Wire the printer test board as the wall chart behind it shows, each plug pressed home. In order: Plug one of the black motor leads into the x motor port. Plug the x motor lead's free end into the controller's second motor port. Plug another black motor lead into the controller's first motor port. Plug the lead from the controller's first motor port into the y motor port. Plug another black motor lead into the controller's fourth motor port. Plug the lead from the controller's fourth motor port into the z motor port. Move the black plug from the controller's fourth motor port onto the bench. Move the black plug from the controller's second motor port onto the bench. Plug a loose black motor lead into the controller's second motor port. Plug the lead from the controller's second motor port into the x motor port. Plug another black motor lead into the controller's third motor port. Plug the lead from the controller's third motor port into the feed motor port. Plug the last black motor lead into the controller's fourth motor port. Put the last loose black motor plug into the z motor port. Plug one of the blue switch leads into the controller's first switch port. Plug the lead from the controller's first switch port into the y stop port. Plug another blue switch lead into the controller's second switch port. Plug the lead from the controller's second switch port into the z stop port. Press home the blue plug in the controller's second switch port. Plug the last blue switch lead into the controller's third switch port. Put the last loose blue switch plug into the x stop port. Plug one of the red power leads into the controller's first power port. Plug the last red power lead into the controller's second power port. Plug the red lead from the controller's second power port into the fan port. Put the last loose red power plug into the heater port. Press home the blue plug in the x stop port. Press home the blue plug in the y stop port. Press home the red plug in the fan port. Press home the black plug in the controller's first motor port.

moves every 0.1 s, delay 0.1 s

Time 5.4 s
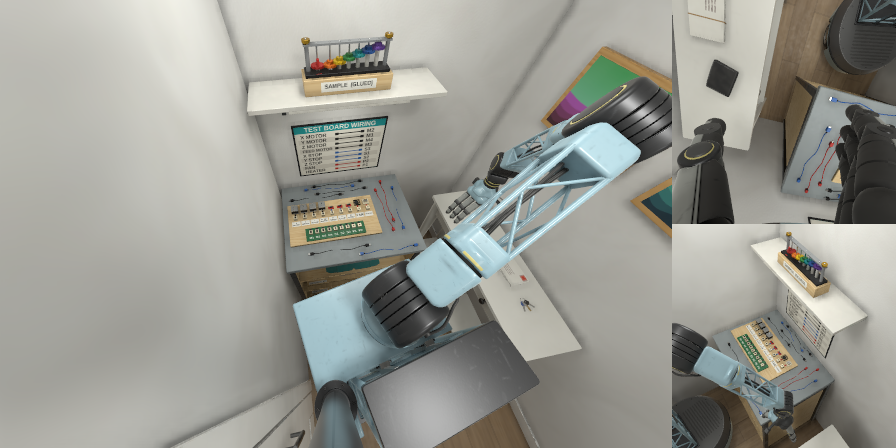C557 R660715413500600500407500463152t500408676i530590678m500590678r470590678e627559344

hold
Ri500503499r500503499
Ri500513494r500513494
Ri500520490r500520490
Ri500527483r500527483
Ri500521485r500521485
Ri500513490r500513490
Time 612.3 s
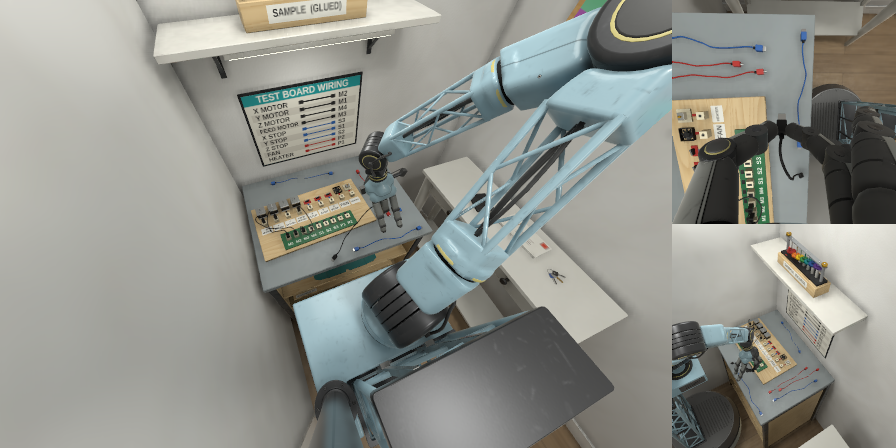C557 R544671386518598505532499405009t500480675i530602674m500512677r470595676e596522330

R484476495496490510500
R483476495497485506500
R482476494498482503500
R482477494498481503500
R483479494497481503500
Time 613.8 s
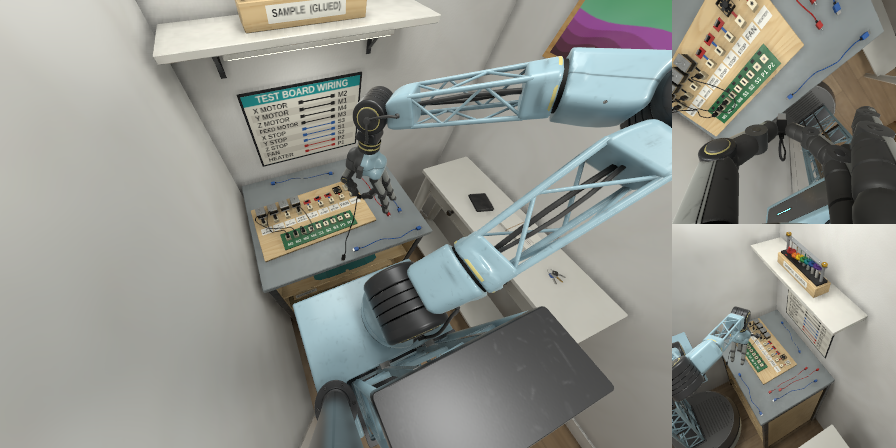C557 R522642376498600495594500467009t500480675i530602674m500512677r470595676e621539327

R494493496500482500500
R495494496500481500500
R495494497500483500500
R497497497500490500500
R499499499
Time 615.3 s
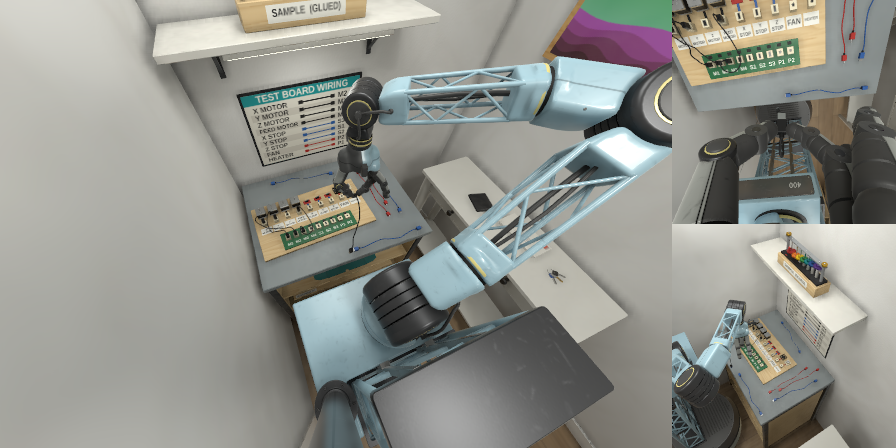C557 R517636373501600496597500524010t500479675i530602674m500513678r470595676e624549337

R496498497500482500500t500514494m500480490
R496499497500482500500t500515494m500477489
R496499497500482500500
R496498498500482500500
R497499498500482501500
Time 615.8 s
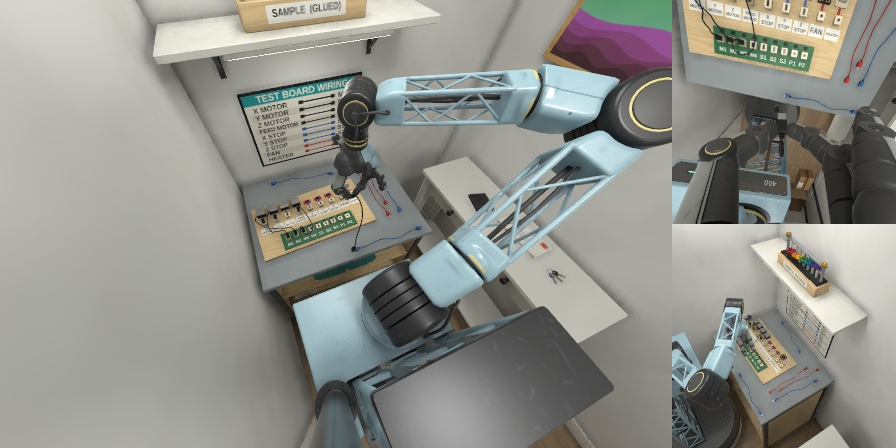C557 R515635372502600497584500555009t500480675i530602674m500512677r470595676e625556344

R497500497501481502500e505515509
R497500497501481502500
R497500497501482502500
R497500497500482502500
R498500498500482502500
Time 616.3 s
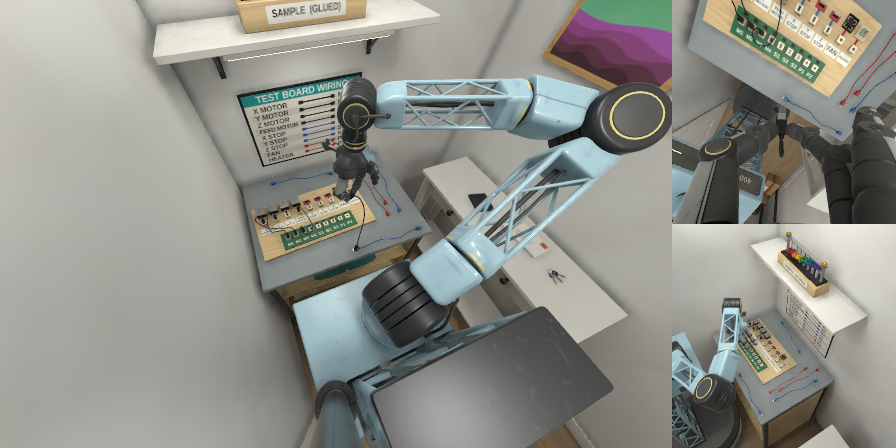C557 R513635370500600499561501579009t500480675i530602674m500512677r470595676e627564350

R498500498501482502500
R497500497501482502500
R498500497501481502500
R498500498501481502500
R499500498500482502500
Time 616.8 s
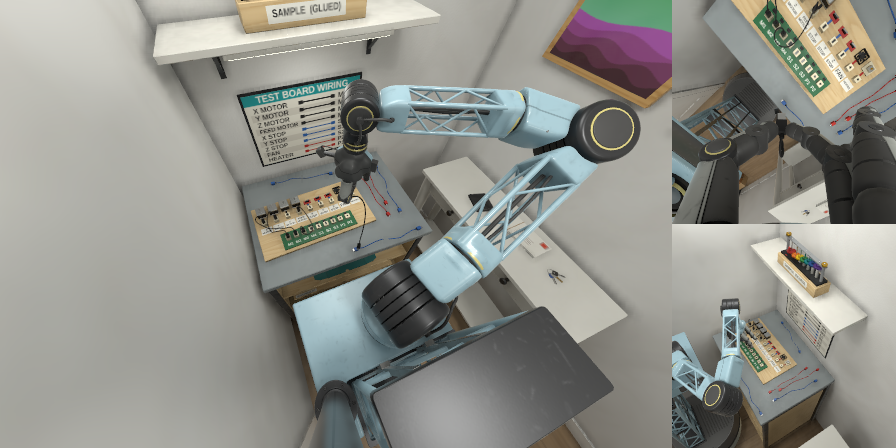C557 R512635369496600500532501595009t500480675i530602674m500512677r470595676e629574355

R499500498500482502500
R498501498501482502500
R498501498501482501500
R498500497501484501500
R499500498500487501500
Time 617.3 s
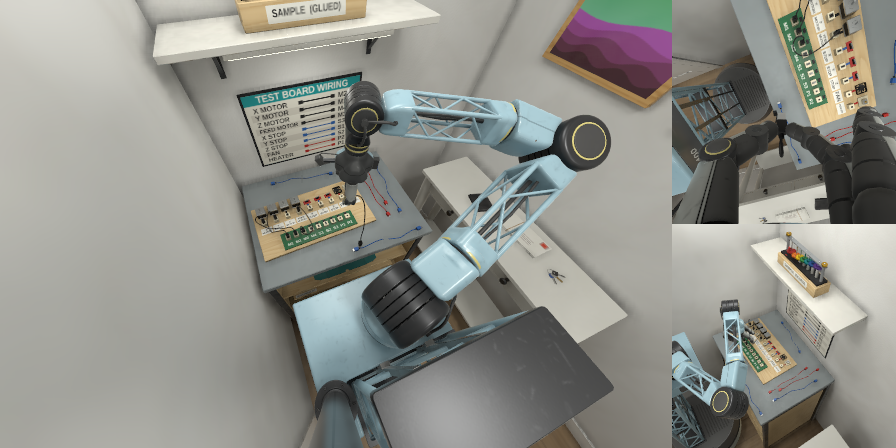C557 R511635368493600499499501600009t500480675i530602674m500512677r470595676e630585360

R500500498500491501500
R499500499500494501500
hold
Rt500509497i500505497m500485494r500499500
R500500500t500505498m500491496
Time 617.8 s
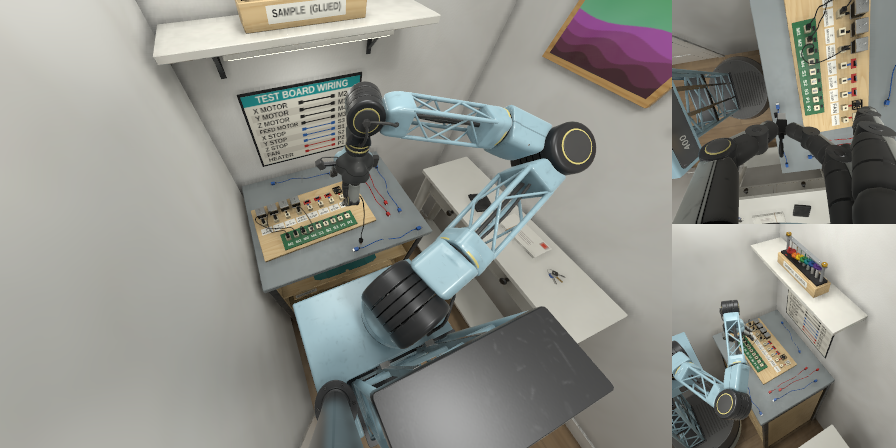C557 R511635367491600499483500599009t500480675i530602674m500512677r470595676e630589362

hold
Rt500506498m500490496
hold
hold
hold
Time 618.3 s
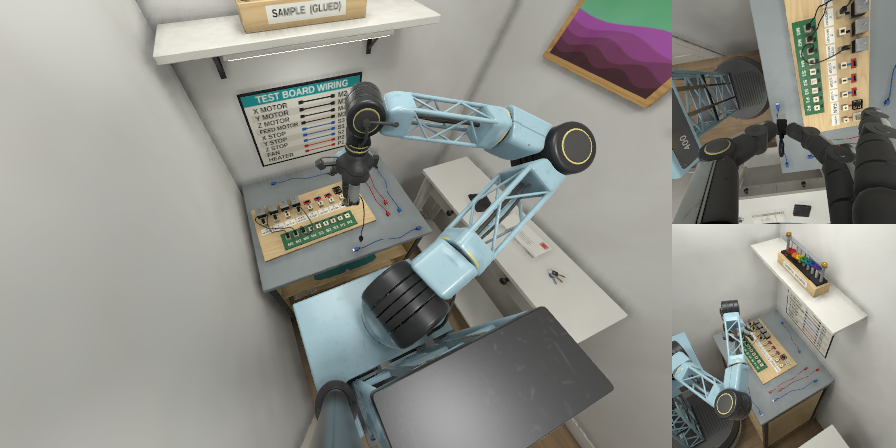C557 R511635367491600499484500599010t500479675i530607671m500513678r470594676e630589362

hold
hold
hold
hold
hold
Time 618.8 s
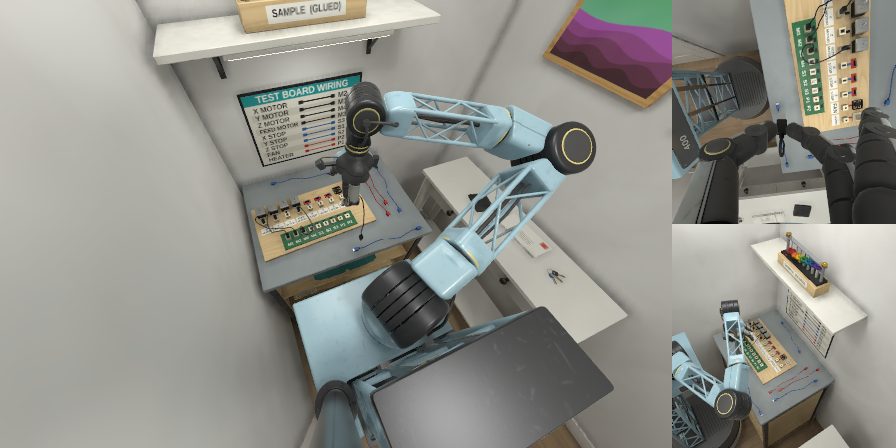C557 R511635367491600499484500599010t500479675i530607671m500513678r470594676e630589362

hold
hold
hold
hold
hold
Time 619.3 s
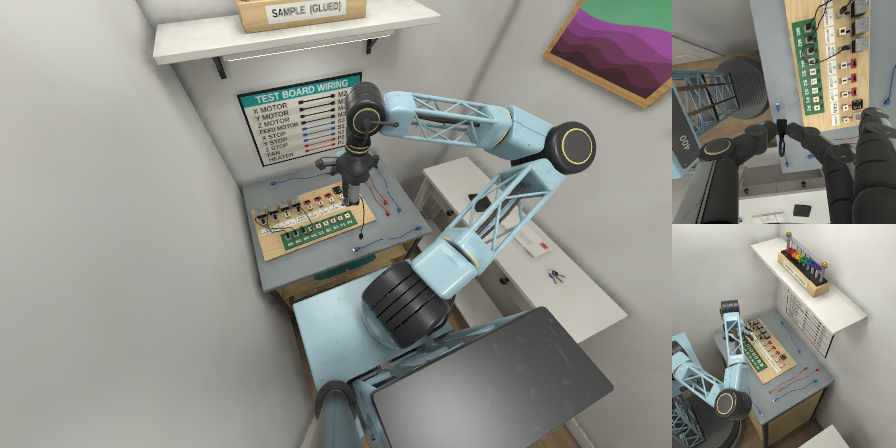C557 R511635367491600499484500599010t500479675i530607671m500513678r470594676e630589362

hold
hold
hold
hold
hold
hold
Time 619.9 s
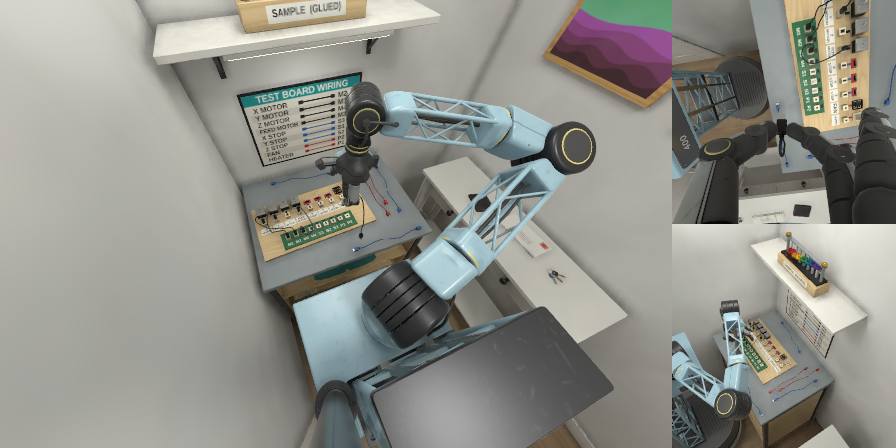C557 R511635367491600499484500599010t500479675i530607671m500513678r470594676e630589362

hold
R497505499501500500500
R492511498501501500500
R485517496502503500500
R478521494503505500500
R474521491503504500500t500507498m500489496r500501500
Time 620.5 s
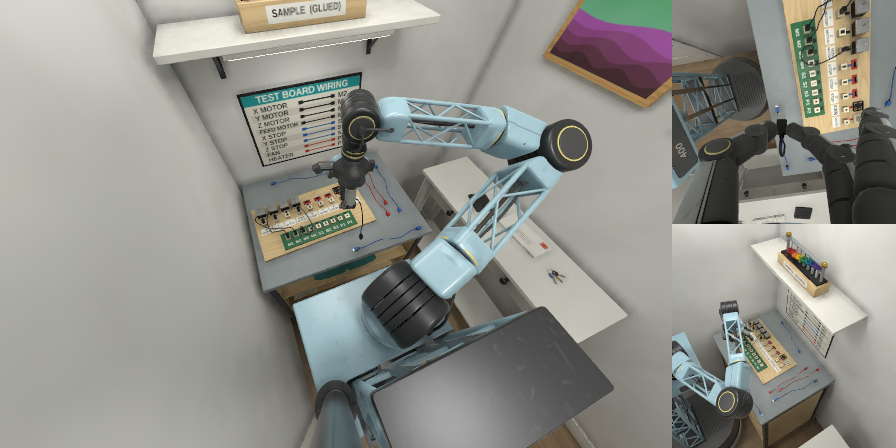C557 R508639367491600500486499599010t500479675i530607671m500513678r470594676e628589364

R473519490502503502500t500509497m500486494
R471516489500502503500t500511496i500501499m500484493
R470513489500502504500t500512495m500481491
R468510490500501503500t500514495m500479490e472498522
R469508489500500503500t500515494m500476489
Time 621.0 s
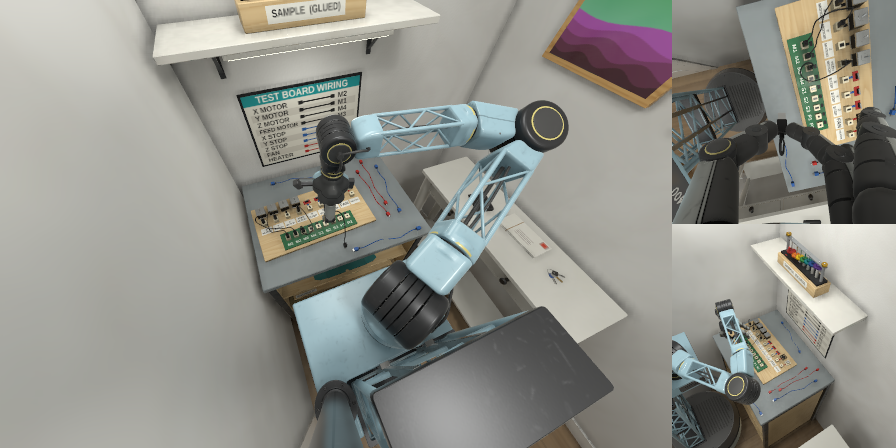C557 R493649362489599503491496600009t500480675i530605672m500512677r470595676e615584375

R469507489500500503500t500513495m500480490r500499500
R469508488500500503500t500510496m500483492
R470509487499501502500t500512495i500504497m500480491
R472510488500502501500t500514494m500478489
R474513489500503501500t500515494m500477489r500501500e465495518
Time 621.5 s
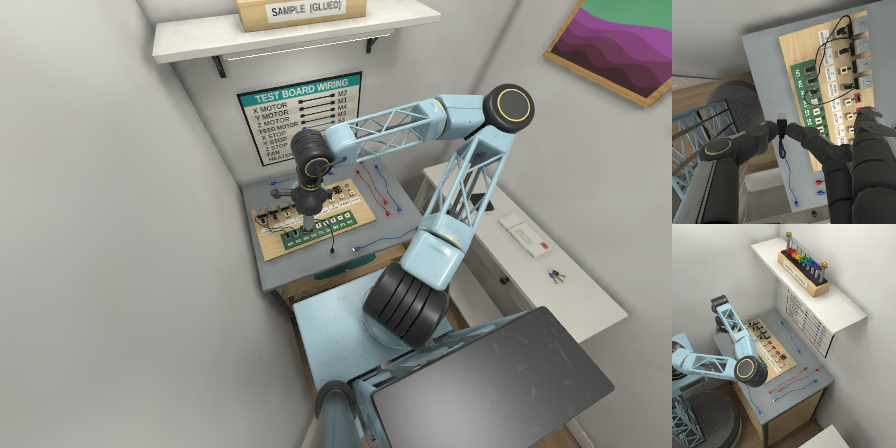C557 R476653355486599503493496600009t500480675i530603674m500512677r470594676e595579387

R473516489500503501500
R474519491500504501500
R474521492500505500500
R475522492500507499500
R476522493500509499500
